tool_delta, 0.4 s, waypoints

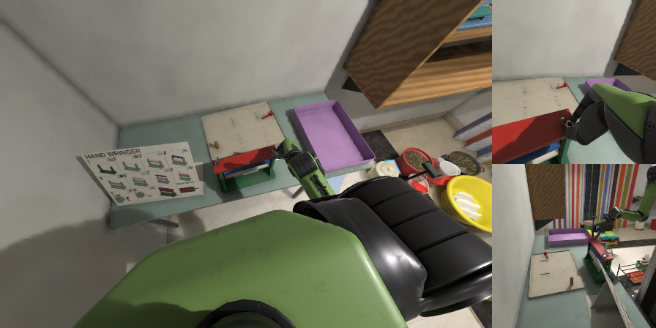R 132 614 353, -34 92 20, 40 -5 92, 3, tips 16 34 124, 16 59 125, 7 45 63, -10 43 55. Base. Camera 828, 0 90 44, 100 0 0

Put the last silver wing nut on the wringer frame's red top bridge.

R500501502500500500507t500494500i499505500m500500500r500500500 B500500500
